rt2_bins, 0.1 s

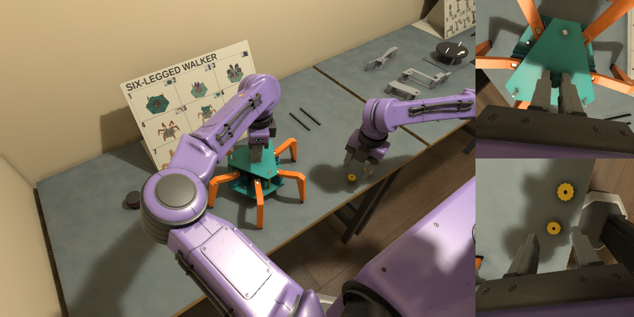R 359 -215 57, 0 0 -100, -95 -31 0, 50. L 520 35 132, 0 0 -100, 86 -51 0, 17. Base. Camera 100 361 745, 54 -34 -77, -55 -83 -2

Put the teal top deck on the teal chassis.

0 129 128 119 128 128 135 118 128 128 128 128 128 126 183 128 128 128
